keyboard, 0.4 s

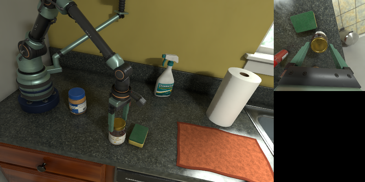R -11 483 454, 0 100 0, -59 0 -81, 70. Camera 583, 8 57 82, 99 -13 0

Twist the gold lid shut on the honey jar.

> x23
